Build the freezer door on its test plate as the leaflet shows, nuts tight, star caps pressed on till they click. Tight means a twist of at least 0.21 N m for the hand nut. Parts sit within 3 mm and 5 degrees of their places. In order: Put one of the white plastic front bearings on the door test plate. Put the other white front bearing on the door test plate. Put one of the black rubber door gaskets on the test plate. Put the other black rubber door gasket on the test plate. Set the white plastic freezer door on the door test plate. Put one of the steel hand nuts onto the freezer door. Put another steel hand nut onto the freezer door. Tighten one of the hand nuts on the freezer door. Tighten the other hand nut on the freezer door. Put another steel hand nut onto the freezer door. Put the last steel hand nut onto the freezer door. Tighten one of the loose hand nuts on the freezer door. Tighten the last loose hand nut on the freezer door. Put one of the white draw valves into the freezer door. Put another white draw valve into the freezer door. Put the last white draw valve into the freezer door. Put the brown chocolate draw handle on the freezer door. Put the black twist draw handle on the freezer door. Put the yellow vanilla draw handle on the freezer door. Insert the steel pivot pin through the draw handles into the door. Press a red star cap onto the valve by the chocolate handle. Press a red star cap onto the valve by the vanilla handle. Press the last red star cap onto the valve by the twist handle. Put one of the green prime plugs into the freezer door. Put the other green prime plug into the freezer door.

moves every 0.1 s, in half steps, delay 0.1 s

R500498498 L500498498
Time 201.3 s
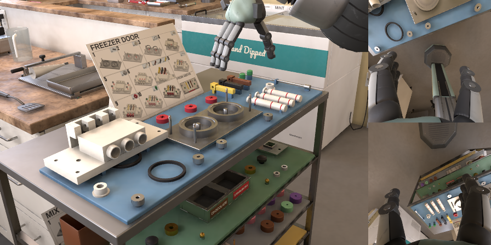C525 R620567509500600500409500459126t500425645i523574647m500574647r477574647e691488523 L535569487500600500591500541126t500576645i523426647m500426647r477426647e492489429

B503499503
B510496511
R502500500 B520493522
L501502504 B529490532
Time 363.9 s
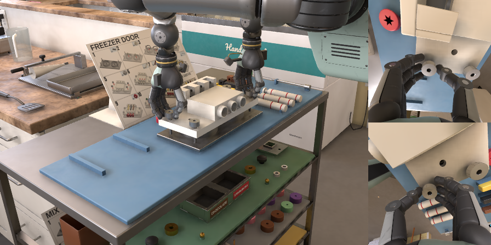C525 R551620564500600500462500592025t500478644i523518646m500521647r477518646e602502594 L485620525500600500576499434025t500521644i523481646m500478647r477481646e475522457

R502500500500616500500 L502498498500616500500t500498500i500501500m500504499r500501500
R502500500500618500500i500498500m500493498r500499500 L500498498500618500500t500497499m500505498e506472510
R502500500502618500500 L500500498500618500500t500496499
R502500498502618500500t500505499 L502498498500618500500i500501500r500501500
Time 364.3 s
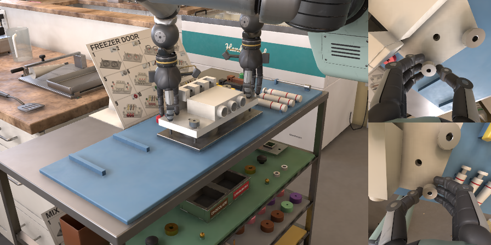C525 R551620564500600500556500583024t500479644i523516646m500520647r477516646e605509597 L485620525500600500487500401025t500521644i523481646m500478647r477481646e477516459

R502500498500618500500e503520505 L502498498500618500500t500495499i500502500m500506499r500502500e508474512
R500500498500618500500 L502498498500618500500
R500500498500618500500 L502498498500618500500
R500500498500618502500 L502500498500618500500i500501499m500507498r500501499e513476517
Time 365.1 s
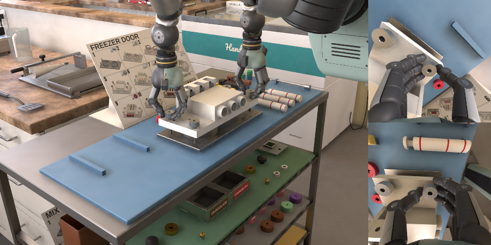C525 R551620564500600500569500427024t500480644i523516646m500521647r477516646e608517599 L485620526500600500406499535024t500521645i523484645m500479647r477484645e481503464

R500500498500614500500e502518502 L503500497500614500500e506490508
R500500498500612500500 L505498497500614500500e498508502
R500500498500612500500e495494497 L505498497500612500500
R498500498500612500500 L503500497500612500500e501504504
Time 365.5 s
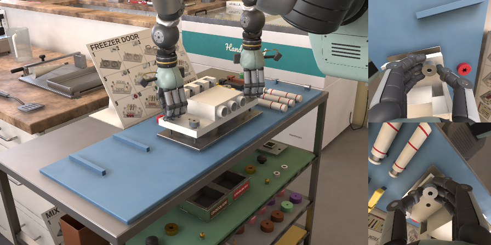C525 R552620564500600500500500400024t500480644i523516646m500521647r477516646e608520600 L485620526500600500457499590024t500521645i523484645m500479647r477484645e482502465

R500500498500614500500 L503498497500614500500
R500500498500614502500e498502500 L503498497500612500500m500506499e505496507
R500500498500614502500e495488497 L503498497500612500500e505498507
R500498498500612500500 L501500494500610500500e499508504
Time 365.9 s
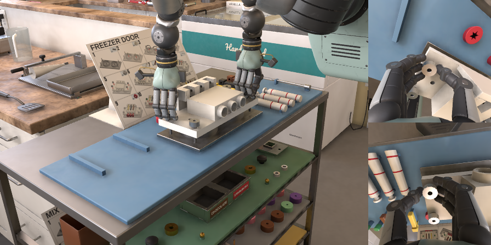C525 R552620564500600500417500443024t500480645i523516646m500521647r477516646e608518600 L486620526500600500549500587024t500521645i523484645m500479647r477484645e483501465

R500498498500612500500 L501500494500612500500e496510499
R500500498500614500500 L501500496500614500500e500506502
R498500498500616500500 L501500496500616502500
R498498498502598500500t500503499m500496499 L501498494500598502500t500497499m500504499
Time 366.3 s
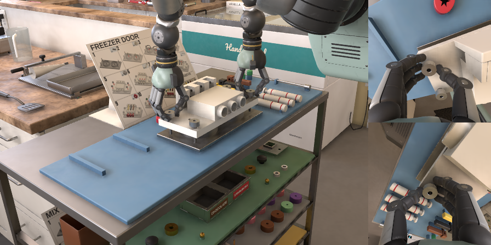C525 R552620564500600500404500526024t500479645i523516646m500521647r477516646e609522600 L486620525500600500598500519024t500520644i523484645m500479647r477484645e483500466

R500498498502552500500t500501500m500499500 L501498496500552500500t500499500m500501500e503498505
R500500498500514500500t500500499i500501500m500501500r500501500 Lt500501500m500500499
Rt500499500m500501500 Li500499500m500500499r500499500
Ri500502500m500501500r500502500 L500500498500500500500t500502500i500498500m500499500r500498500
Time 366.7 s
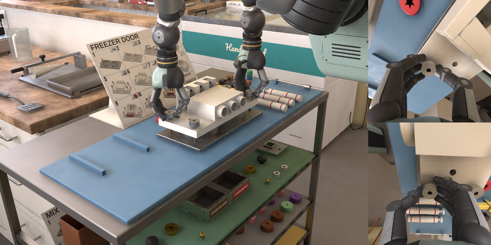C525 R551620564500600500418500557026t500478645i523516646m500521647r477516646e609523600 L486620525500600500599500485026t500521645i523484645m500477647r477484645e484499466

Rt500499500i500502500m500502500r500502500 Li500498500r500498500
Rt500496500i500505500m500504500r500505500 L500498498t500505500i500495500m500496500r500495500
Rt500494500i500507501r500507501 Lt500504500
Li500495501m500498500r500495501
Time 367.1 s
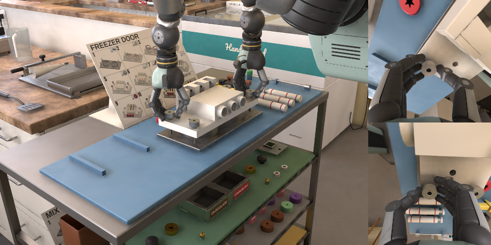C525 R551620564500600500418500557031t500475645i523519646m500524647r477520646e609523600 L486620525500600500599500485032t500524645i523481645m500475647r477480645e484499466

Rt500498500i500504501 Lt500502500i500496501r500496501
Ri500503500r500502500 Li500496501m500501500r500496501
Le494514499
R502498498500482500500i500501500r500501500 L500498498500482500500
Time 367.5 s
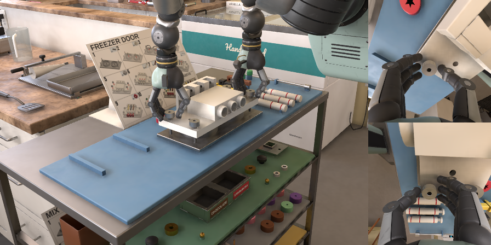C525 R551620564500600500418500557036t500472645i523525646m500526647r477524647e609523600 L486620525500600500599500485035t500527645i523476646m500474647r477476646e483500466

R500496498500436500500e497486497 L500498500500436500500e482534488
R500496498500398500500 L502498500500396500500e475554482
R500498498500386500500 L500498498500384500500
R500500498500382500500 L501500496500382500500
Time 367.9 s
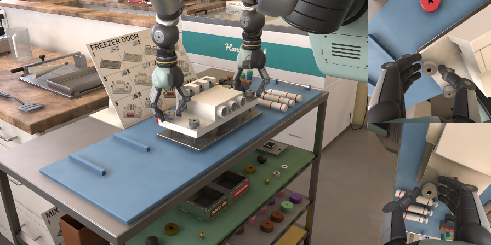C525 R551620564500600500400500506036t500472645i523525646m500526647r477525647e608520600 L486620525500600500592500540035t500527645i523475646m500474647r477475646e479508462

R500500498500382500500e493482496 L500498498500384500500
R502498498500382500500 L502498498500384500500
R502498498500380500500 L502498498500380502500
R502500498500382500500e491482494 L502500498500382502500e498514502
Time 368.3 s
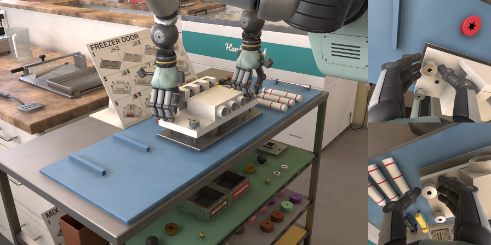C525 R551620564500600500434500425036t500472645i523525646m500526647r477525647e607516599 L485620525500600500526500597035t500527645i523475646m500474647r477475646e477515459

R500498500500384500500 L502498498500384500500
R502498498500382500500 L502496498500382500500
R503498497500384500500e493480494 L502500498500384500500
R500498498500382500500 L500500498502382500500e497520495
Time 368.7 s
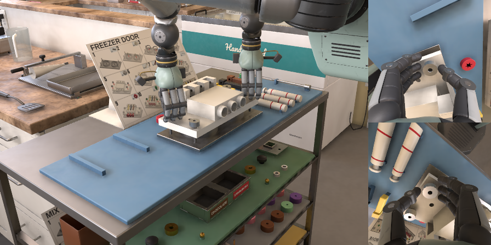C525 R551620564500600500516500401036t500472645i523525646m500526647r477525647e606512598 L486620525500600500441500581035t500527645i523475646m500474647r477475646e476519458

R500498498502382500500 L500498498500382500500e503502507
R502498498500382500500 L502498500500382500500
R502498498500382500500 L504498501500382500500e500506502
R502500498500382500500 L503500497500384500500e502496502
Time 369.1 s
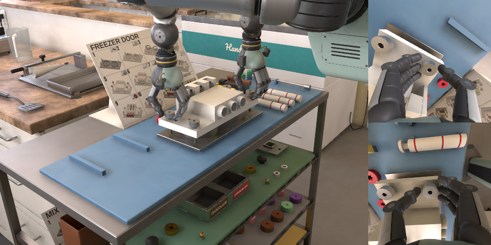C525 R551620564500600500582500442036t500472645i523525646m500526647r477525647e604508597 L485620525500600500401500515035t500527645i523475646m500474647r477475646e476520458

R502498498500382500500e490478490 L500498498500382500500e501496506
R500498498500384500500 L502498498500382500500e500502502
R500498498500382500500e498502500 L502498498500382500500e499500506
R502498498500382500500 L500498498500382500500e503500507
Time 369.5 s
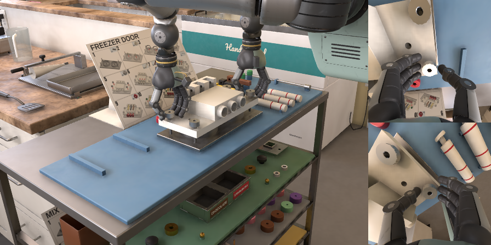C525 R551620564500600500592500539036t500472645i523525646m500526647r477525647e603504595 L486620525500600500435500424035t500527645i523475646m500474647r477475646e476520458

R502498500500384500500e500500500 L502498500500382500500e499498506
R500498498500382500500e500506502 L502500498500382500500
R502500498500380500500 L500498498500382500500e503502507
R502500498500380500500t500503500i500497500m500496499r500497500 L500498498500382500500t500497500i500502500m500504499r500502500
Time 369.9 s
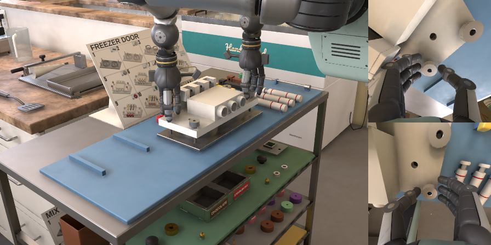C525 R551620564500600500528500596036t500472645i523525646m500526647r477525647e603504595 L485620525500600500518500402035t500527645i523475646m500474647r477475646e476520458

R502498498500382500500t500505500i500495500m500494499r500495500 L502498498502382502500t500495500i500504500m500506499r500505500e497514497
R500498498500400500500r500495500 L503500497500400500500
R500498498500446500500t500505500i500495500m500495500r500495500 L502498498500446500500t500495500i500504500m500505500r500505500
Rt500505500i500496500m500496500r500496500 Lt500496500i500504500m500499500r500504500
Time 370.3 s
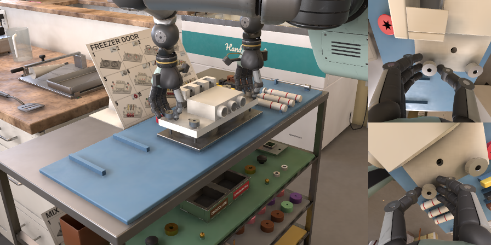C525 R551620564500600500452500588027t500476645i523521646m500521646r477520647e601500593 L485620525500600500582500442026t500523645i523478646m500479646r477479646e475523458

Rt500501500i500500499m500499500r500499500 Lt500499500i500501500m500499500r500500501
Rt500504498i500500499m500498499r500499499 Lt500497499m500502500r500500499
R502500498500518500500t500506497i500499499m500497498r500499499 L500500498500518500500t500494498i500501500m500505499r500502499
R502500498500564500500t500506498m500496499 L500500498500564500500e502486502
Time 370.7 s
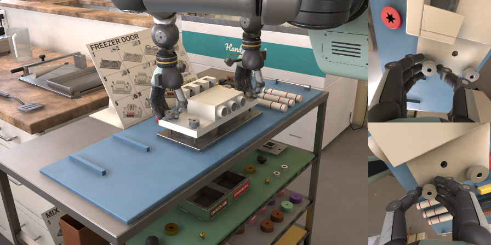C525 R551620564500600500452500588026t500477645i523519646m500521647r477518646e601501593 L485620525500600500582500443026t500522645i523480646m500478647r477481646e475523458

R502498500500604500500i500498500m500495499r500498500 L500498498500602500500i500502500m500505499r500502500
R502498500500616500500e508520510 L502498500500616500500r500502500e506476510
R502498500500618500500r500499500 L502498500500618500500t500495499m500506499
R502498500500620500500t500505499 L502498498500620500500
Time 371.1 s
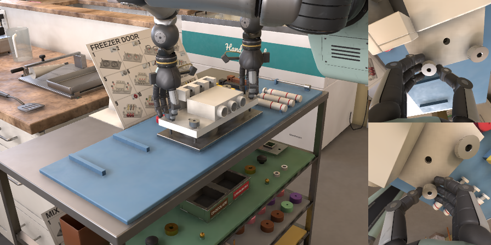C525 R551620564500600500525500597024t500478644i523517646m500520647r477516646e603506596 L485620525500600500521500402024t500520644i523482646m500479647r477483646e476518459

R502498500502616500500i500499500 L502498498500618500500i500501500e508474512
R502498498502616500500 L502498498500616500500t500494498m500507498r500501500
R502498498500618500500m500495499e503518505 L504498499500618500500
R504498499500618500500r500499500 L504498499500618500500e511474515
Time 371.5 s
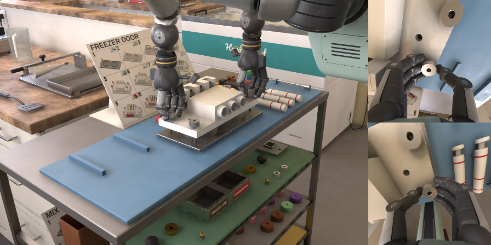C525 R551620564500600500591500540024t500479645i523516646m500521647r477516646e605510597 L485620525500600500436500423024t500520645i523483646m500479647r477484646e478512460

R504498499500616500500t500505499 L503498497500616500500
R504498499500618502500 L503498497500618500500
R504498499500620500500t500506498i500499500m500494498e505520505 L503498497500620500500e514472518
R504498499500618500500 L503498497500616500500
